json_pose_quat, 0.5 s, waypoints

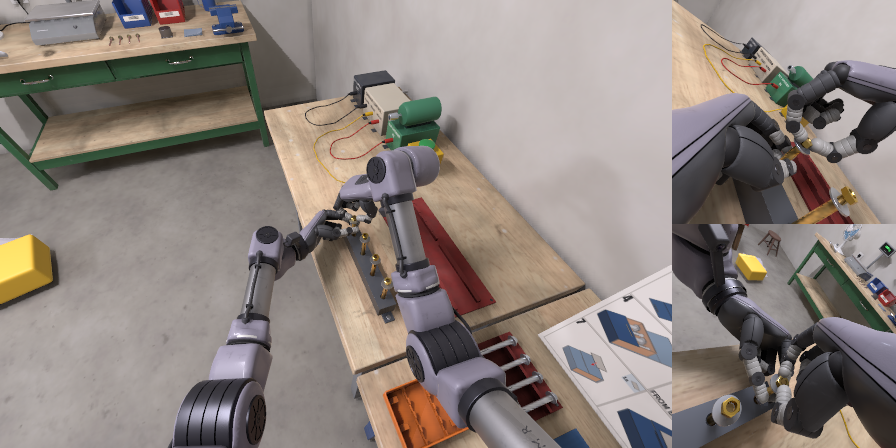R 663 -187 897, 0 0 -100, 71 70 0, 2, tips 15 33 107, 22 56 109, 5 44 72, -11 40 64, -27 38 58. L 658 -187 870, -25 -96 -16, -97 25 0, 1, tips 15 -40 124, 21 -54 124, 5 -56 124, -12 -43 55, -28 -40 51. Base. Head -16 52. Camera 233 -21 1457, 60 -17 -78, -27 -96 0
{"right": {"position": [0.663, -0.187, 0.897], "rotation": [0.000, -0.385, -0.923, 0.001], "gripper": 0.002, "thumb": [0.015, 0.033, 0.107], "index": [0.022, 0.056, 0.109], "middle": [0.005, 0.044, 0.072], "ring": [-0.011, 0.040, 0.064], "little": [-0.027, 0.038, 0.058]}, "left": {"position": [0.658, -0.187, 0.870], "rotation": [0.513, 0.465, -0.601, 0.398], "gripper": 0.001, "thumb": [0.015, -0.040, 0.124], "index": [0.021, -0.054, 0.124], "middle": [0.005, -0.056, 0.124], "ring": [-0.012, -0.043, 0.055], "little": [-0.028, -0.040, 0.051]}, "base": [0.000, 0.000, 0.000], "head": [-0.273, 0.902]}

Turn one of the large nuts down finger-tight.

{"right": {"position": [0.659, -0.188, 0.896], "rotation": [0.001, -0.764, -0.645, 0.002], "gripper": 0.000, "thumb": [0.016, 0.039, 0.105], "index": [0.021, 0.047, 0.105], "middle": [0.005, 0.044, 0.066], "ring": [-0.011, 0.040, 0.058], "little": [-0.027, 0.038, 0.055]}, "left": {"position": [0.659, -0.184, 0.869], "rotation": [0.513, 0.467, -0.601, 0.397], "gripper": 0.000, "thumb": [0.021, -0.072, 0.107], "index": [0.020, -0.041, 0.118], "middle": [0.005, -0.037, 0.113], "ring": [-0.012, -0.043, 0.056]}}
